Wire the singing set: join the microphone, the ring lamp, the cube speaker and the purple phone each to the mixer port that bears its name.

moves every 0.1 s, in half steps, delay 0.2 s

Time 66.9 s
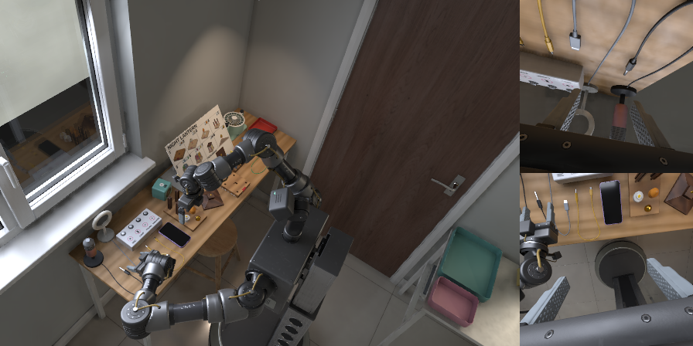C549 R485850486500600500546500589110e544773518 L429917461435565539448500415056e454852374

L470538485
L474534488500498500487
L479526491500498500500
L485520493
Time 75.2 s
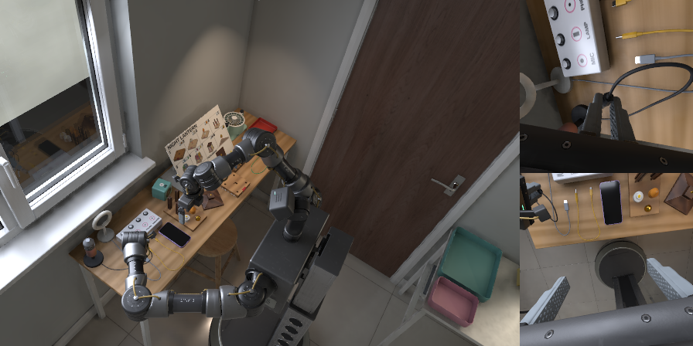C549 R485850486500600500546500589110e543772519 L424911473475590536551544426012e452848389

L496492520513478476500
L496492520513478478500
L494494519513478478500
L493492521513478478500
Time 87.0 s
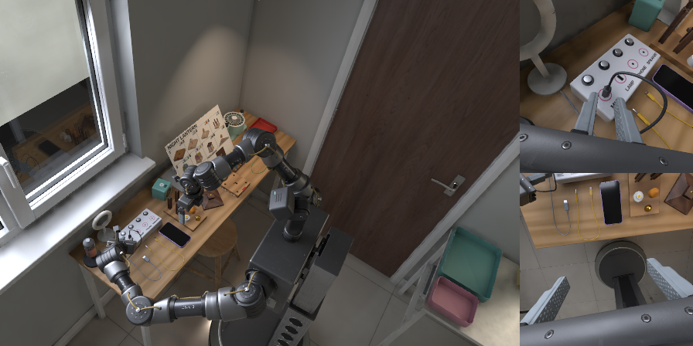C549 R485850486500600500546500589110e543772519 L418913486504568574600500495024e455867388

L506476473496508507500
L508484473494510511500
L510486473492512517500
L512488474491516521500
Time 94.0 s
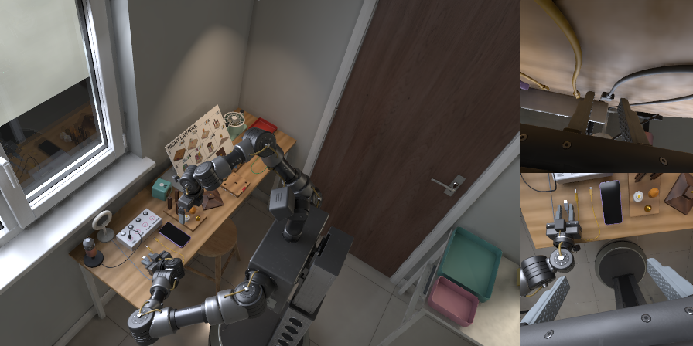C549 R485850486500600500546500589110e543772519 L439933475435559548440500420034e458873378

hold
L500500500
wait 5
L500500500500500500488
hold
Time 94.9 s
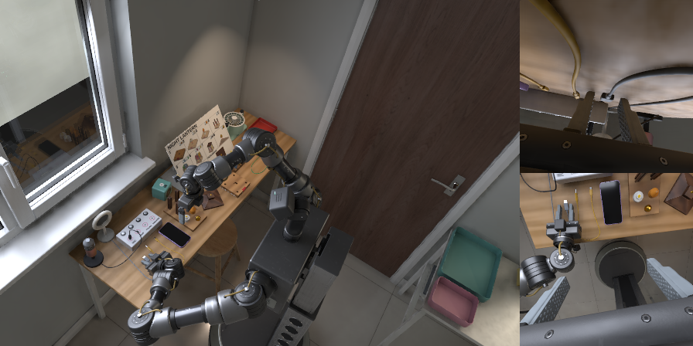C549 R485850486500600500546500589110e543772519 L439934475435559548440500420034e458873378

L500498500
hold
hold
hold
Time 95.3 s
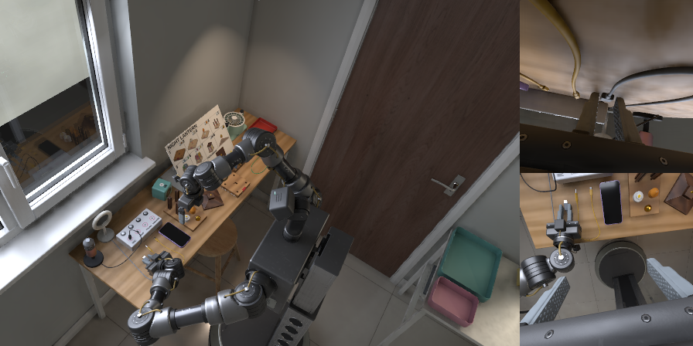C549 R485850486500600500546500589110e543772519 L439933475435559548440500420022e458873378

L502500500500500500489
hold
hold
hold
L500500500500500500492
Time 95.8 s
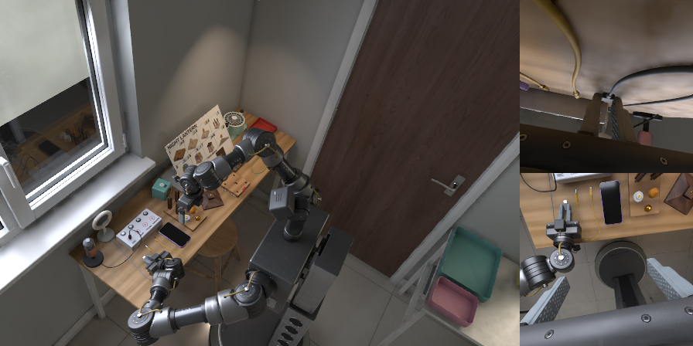C549 R485850486500600500546500589110e543772519 L439933475435559548440500420015e458873378

L500500500500500500492
L500500500500500500493
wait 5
L504484499500498498500
L507468497501496494500
L509456498502492490500
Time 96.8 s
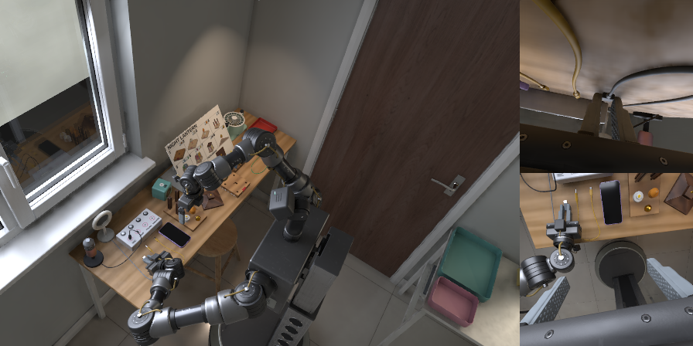C549 R485850486500600500546500589110e543772519 L439933475435559548440500420015e458873378

L506456499501490486500
L507458504502486482500
L505464505503484478500
L509470508503480476500e480452573
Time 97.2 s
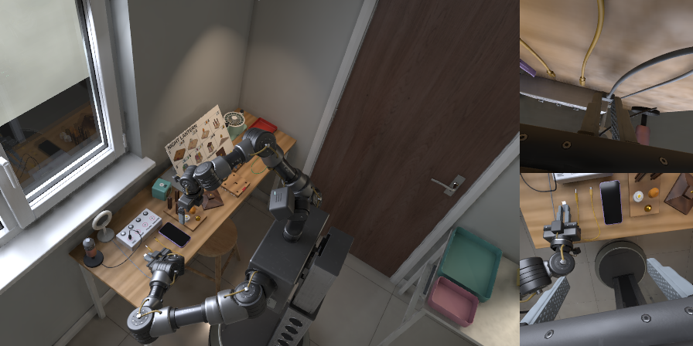C549 R485850486500600500546500589110e543772519 L441925475437563546444506417015e457871383

L512474513502480474500e480432573
L515476516502478472500e483424570
L517478518502476470500e487428561
L519480518505476468500e492432547
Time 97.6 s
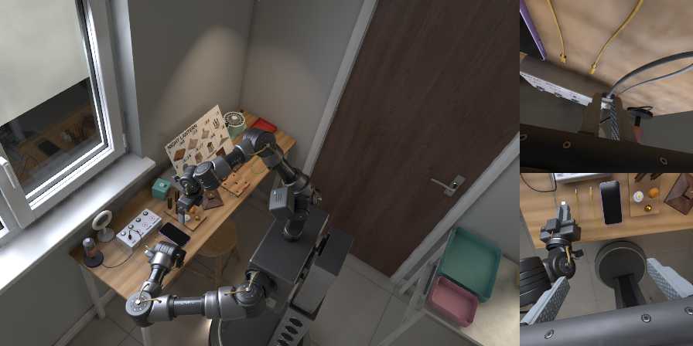C549 R485850486500600500546500589110e543772519 L443919477443571541457516411015e453860396

L519482518505476468500e494440538
L519484518505476468500
L519486518505478468500
L517488518505478468500
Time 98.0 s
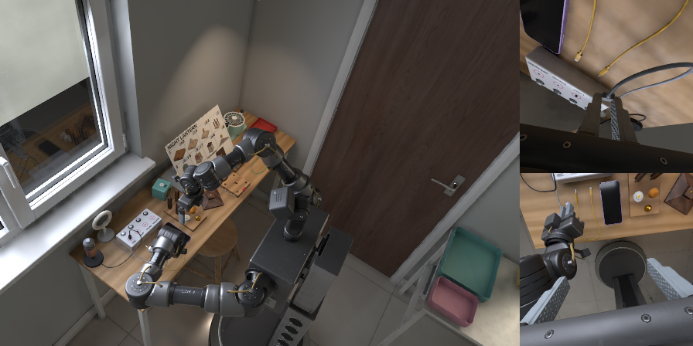C549 R485850486500600500546500589110e543772519 L446915480453581535476526406015e452849404

L515488517506478471500
L510488519506478471500
L508488520506480473500e502502511
L506488522504480472500
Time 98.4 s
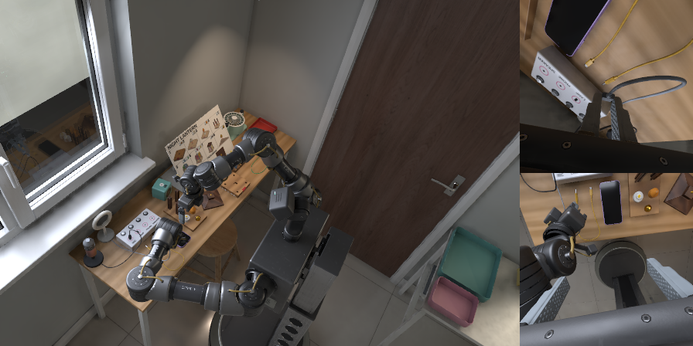C549 R485850486500600500546500589110e543772519 L449913483466588532497533406015e452847406

L503490523504482474500
L499490524504482474500e501488513
L496490526505482475500e500474510
L495488525505480475500e500468510
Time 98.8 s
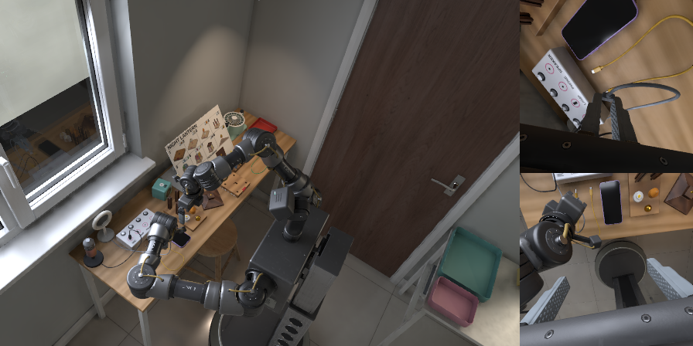C549 R485850486500600500546500589110e543772519 L450911488479593531516534407015e452846409

L495490525505480475500e502472511
L492488527506480473500e503472513
L489494524506480473500e504478511
Re500502498 L485494523506478473500e504484511
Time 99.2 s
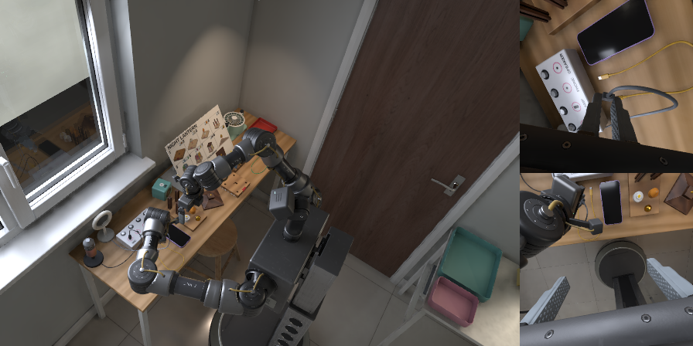C549 R485850486500600500546500589110e543772519 L449909493491594532535533412015e453840412

L483496521506478471500
L481496520507478469500
L479504520505476468500
L472500525505476468500
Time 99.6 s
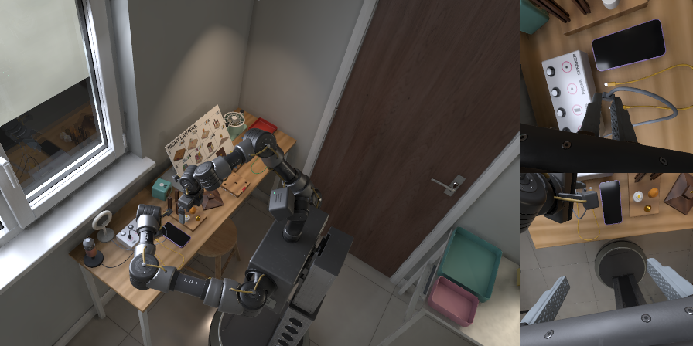C549 R485850486500600500546500589110e543772519 L446908497505594535553527420015e453839414

L465500527505476468500
L461502530507476469500
L459506530506476471500
L460512526505480475500
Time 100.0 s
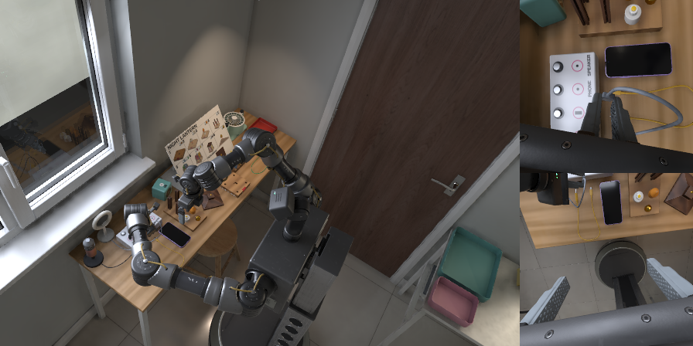C549 R485850486500600500546500589110e543772519 L440908502520589540570516431015e455842421

L460514522505482477500
L464516515504486482500
L466518505503488488500
L467524491502492492500
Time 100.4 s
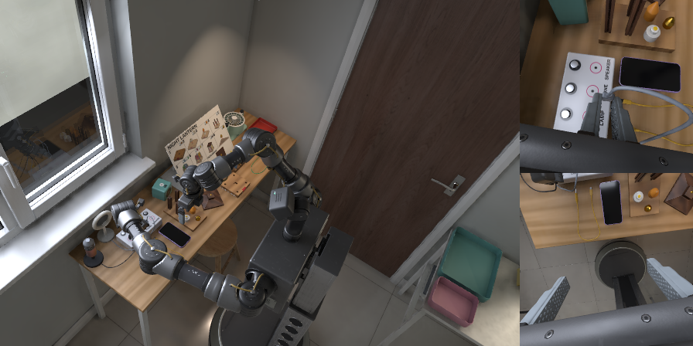C549 R485850486500600500546500589110e543772519 L432911507530583547581504441015e461843437

L466532478
L471534475500498498500
L478528479500498498500
L488516489
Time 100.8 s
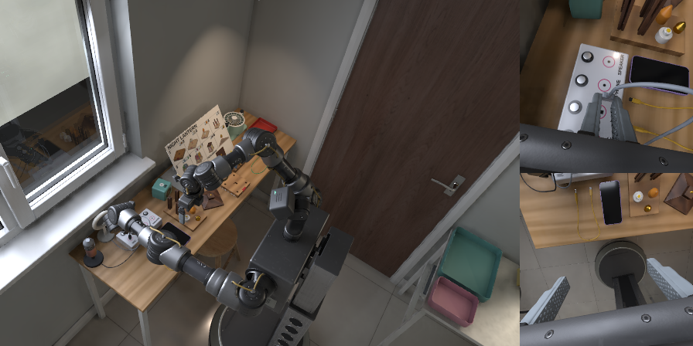C549 R485850486500600500546500589110e543772519 L426916505532581549583501445015e463847442

hold
hold
hold
hold
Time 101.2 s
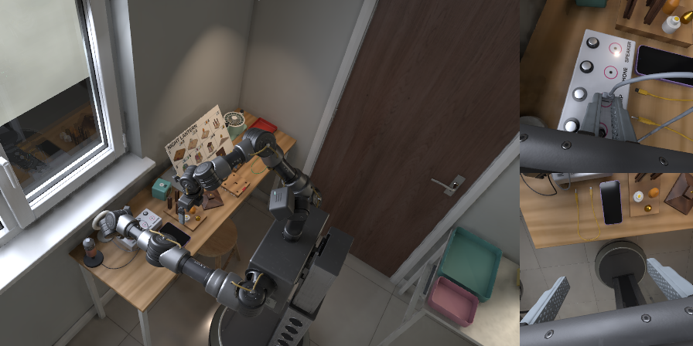C549 R485850486500600500546500589110e543772519 L424919503532581549584500445015e463849441

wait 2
L502502498
hold
L500504498
hold
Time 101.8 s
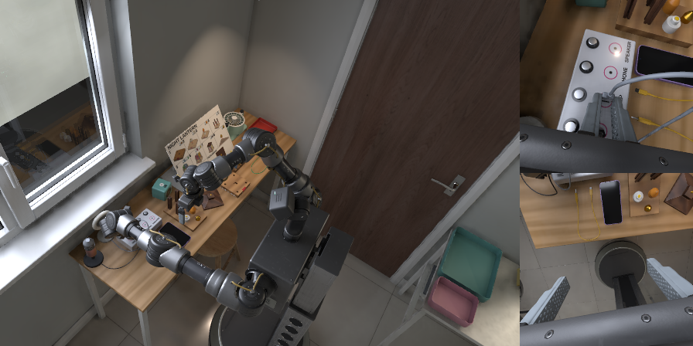C549 R485850486500600500546500589110e543772519 L424919503532581549584500446015e463849441

L500504500
hold
L502502500
L500502500
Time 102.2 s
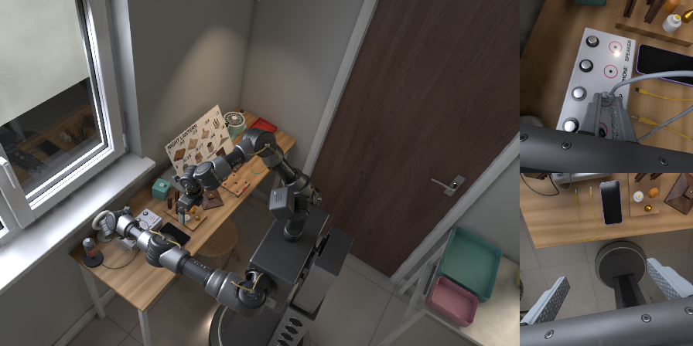C549 R485850486500600500546500589110e543772519 L424919503532581549584500445015e463850441

hold
L500504500
hold
hold
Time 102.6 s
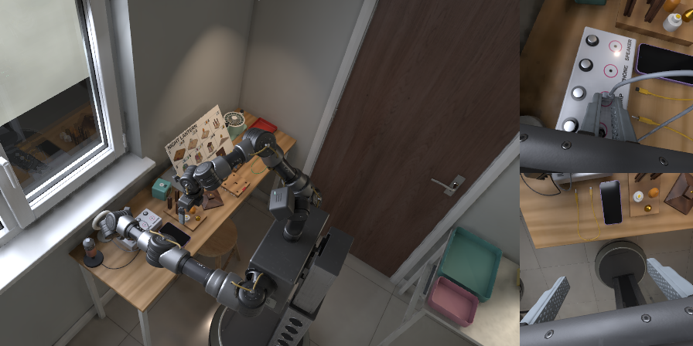C549 R485850486500600500546500589110e543772519 L424920503532581549584500445015e463850441

L500502500
L500504500
hold
L500504500
L500506500
hold
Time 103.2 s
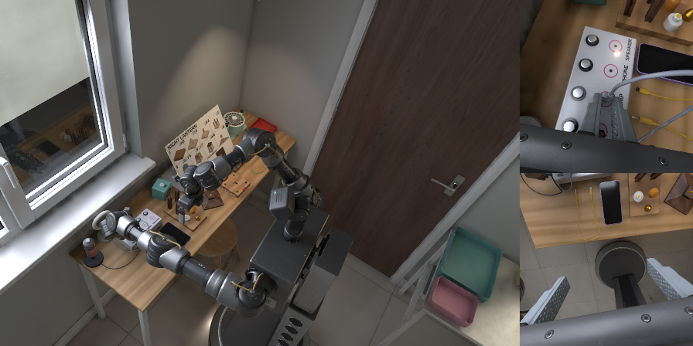C549 R485850486500600500546500589110e543772519 L424920503532581549584500445015e463850441

hold
L500500500
hold
hold
hold
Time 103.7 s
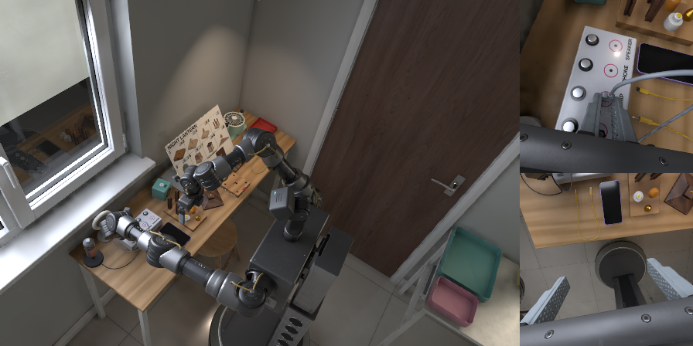C549 R485850486500600500546500589110e543772519 L424920503532581549584500445015e463850441

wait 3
L500502500
hold
L500504500
hold
L500506500
L500508500
hold
L500510500
hold
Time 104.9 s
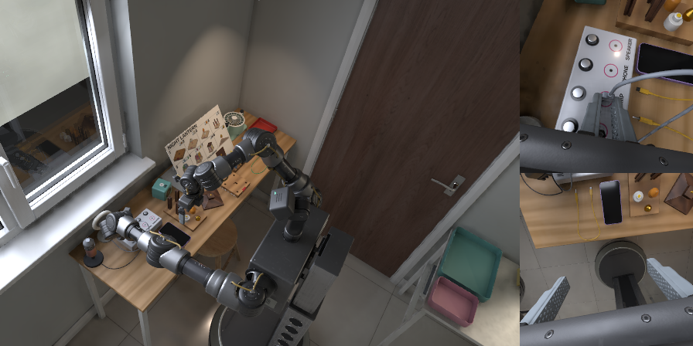C549 R486850486500600500546500589110e543772519 L424921503532581550584500445015e463851441

L500510500498500500500
L502510500
L502512500
hold
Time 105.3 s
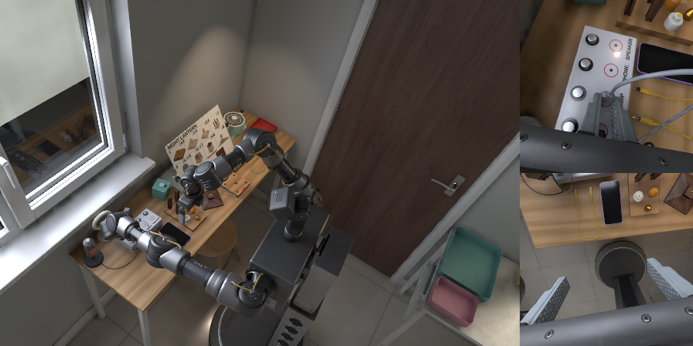C549 R486850486500600500546500589110e543772519 L424921503532581550584500445015e463851441

L502514500
hold
L500514500
L500516500
hold
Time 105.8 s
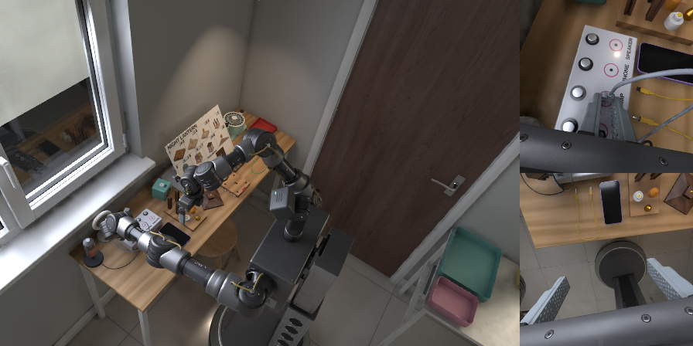C549 R486850486500600500546500589110e543772519 L424921503532580550584500445015e463851441

L500516500498500500500
L500514500
L502514500
L502514500
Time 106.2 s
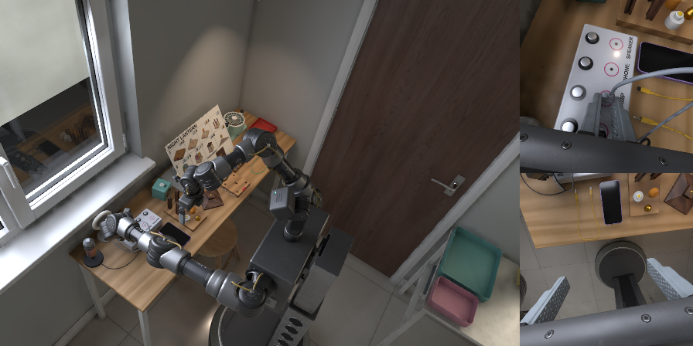C549 R486850486500600500546500589110e543772519 L424922503533580550584500445015e463852441

L502514500
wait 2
L500512500
L502508500
L502504500
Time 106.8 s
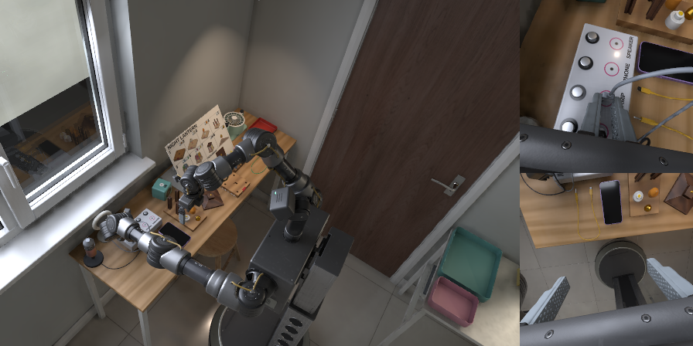C549 R486850486500600500546500589110e543772519 L424922503533580550584500445015e463852441

L502500500
L502498500
hold
L502496500
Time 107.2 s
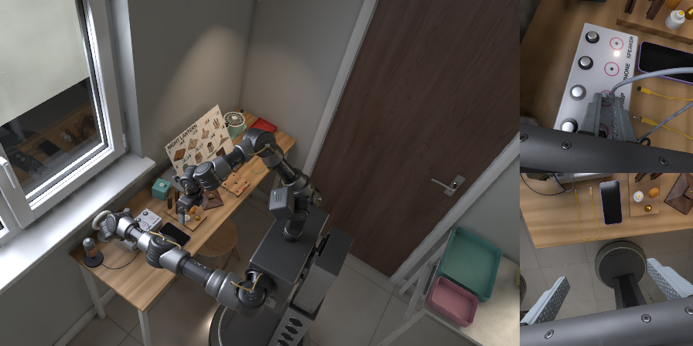C549 R485850486500600500546500589110e543772519 L424922503532581549584500445015e463851441

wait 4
L502498500500500500514
L502500500500500500512
hold
hold
hold
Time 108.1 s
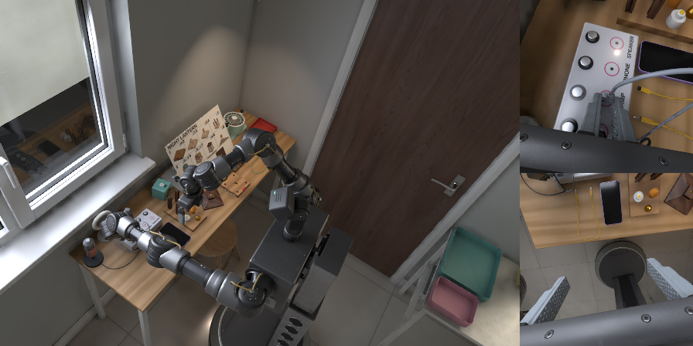C549 R485850486500600500546500589110e543772519 L424922503532581549584500445023e463851441

L498500498
L495490493
L492478488
L489462483
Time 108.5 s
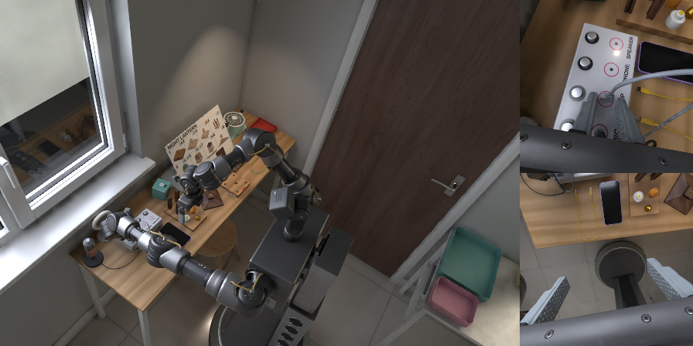C549 R485850486500600500546500589110e543772519 L424922503532581549584500445027e463851441

L488452479
L486446479
L488444479
L488442479
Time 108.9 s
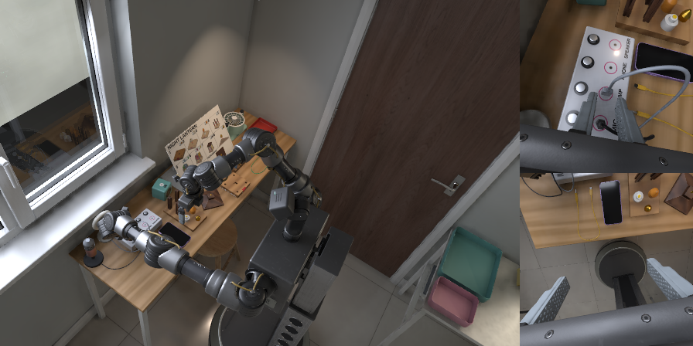C549 R485850486500600500546500589110e543772519 L422914499532581549584500446027e461845438

L489442477500498498500
L491440474500496500500e492460478
L498440473500494500500
L502446472500492500500e484464450
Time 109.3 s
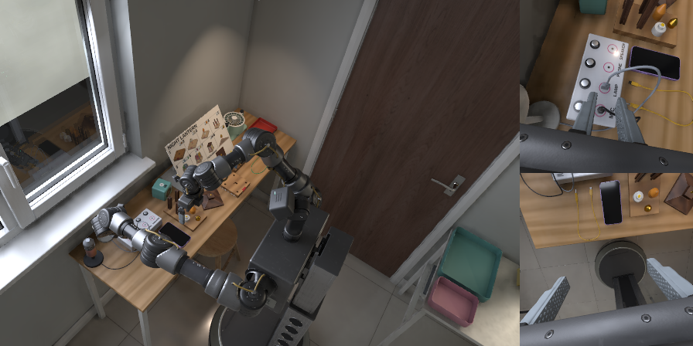C549 R485850486500600500546500589110e543772519 L419903495532581549584499446027e459837434

L509458475500490498500e477472427
L517470479500488498500e473486406
L523478480500488500500
L529484480500488500500e479506397
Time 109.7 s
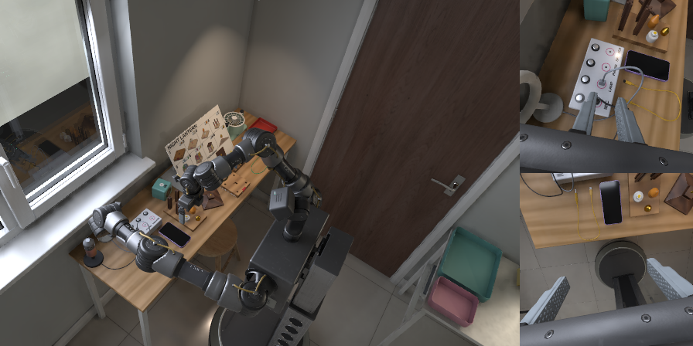C549 R485850486500600500546500589110e543772519 L421893490528581552588499453027e455831420

L535482479500486500500
L544484477500484500500
L551486474500484500500
L555490471502484498500e501518412
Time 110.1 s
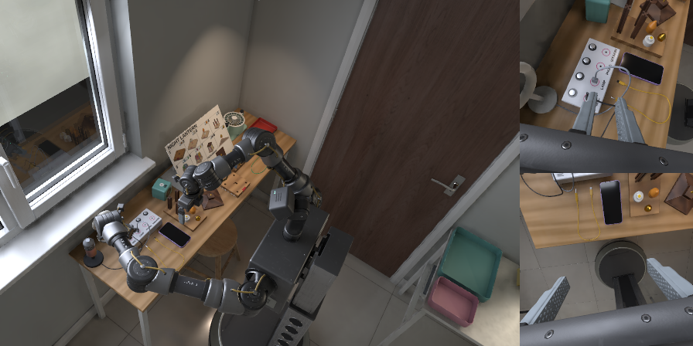C549 R485850486500600500546500589110e543772519 L426890486524581554592500460027e452834400

L561492472502486498500
L564494471500486498500
L561494474500488500500
L551498480500490500500
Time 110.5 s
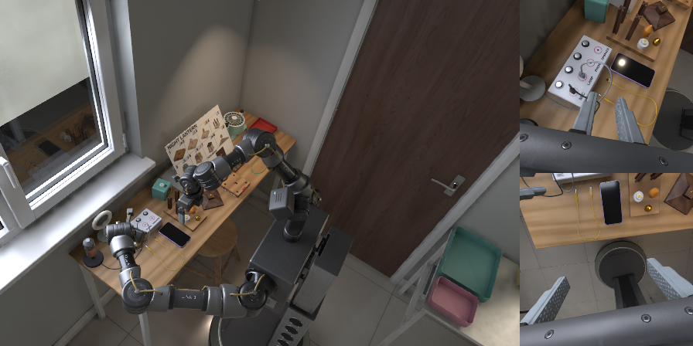C549 R485850486500600500546500589110e544773519 L437888481517581557596500471027e452837384

L537500488500494498500
L522500494
hold
hold
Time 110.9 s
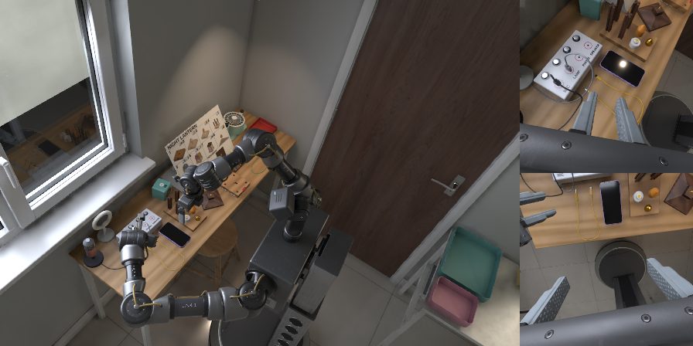C549 R485850486500600500546500589110e544773519 L446888477514581558597500477027e453839378

hold
R500496500e498494502 L500498500e500496500
R500488500e498486502 L500488500e500486500
R500474500e498472502 L500474500e500474500
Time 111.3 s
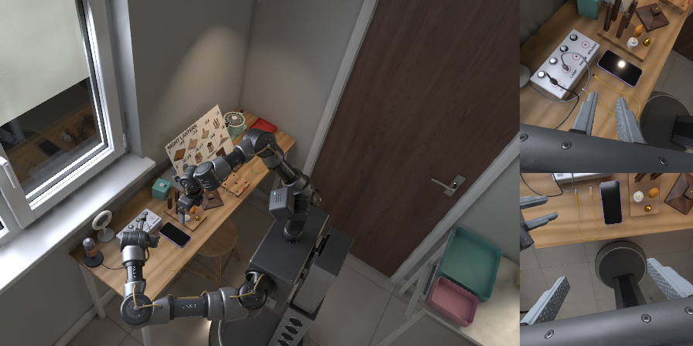C549 R485850486500600500546500589110e544773519 L447887477514581558597499477027e453839378

R502460500e500460500 L500460500e500460500
R502448500e502450498 L502448500e500450500
R502440500e505446495 L502438500e500444502
R500444500e503450497 L502444500e500448500
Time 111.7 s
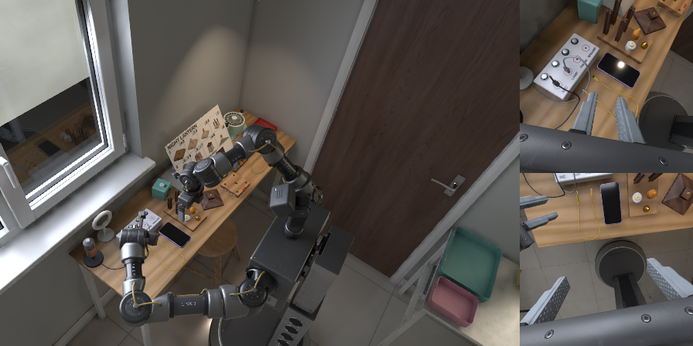C549 R485842486500600500546500589110e544765519 L446880477514581558597499477027e453832378

R500450500e500454498 L500450500e500452500
R500456500e500456500 L500456500e500456500
R500456500e500454500 L500454500e500456500
R500454500e500454500 L500454500e500454500
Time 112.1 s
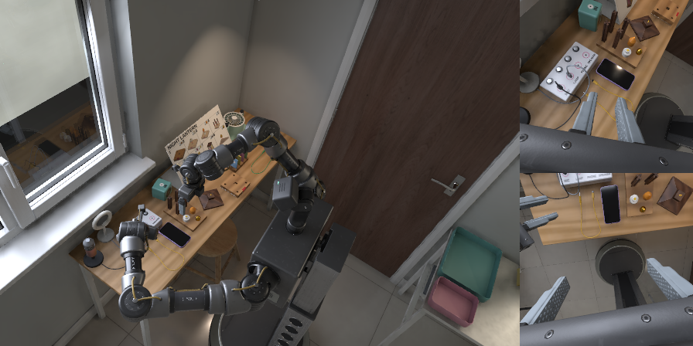C549 R485832486500600500546500589110e544756518 L447870477514581558597499477027e453822378

R502456500e500456502 L500456500e500456500
R500456500e500456502 L500458500e500456500
R500456500e500454500 L500456500e500456500
R500454500e500454500 L500454500e500454500
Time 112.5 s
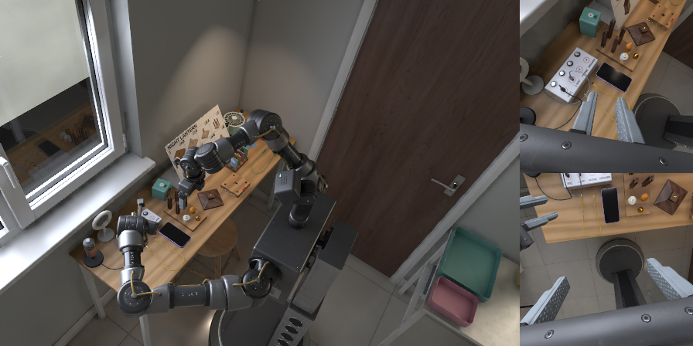C549 R485823486500600500546500589110e544747518 L447861477514581558597499477027e453813378

R502456500e500456500 L500454500e500456500
R502460500e498458502 L502460500e500458500
R500468500e495462505 L502470500e500464500
L502484500
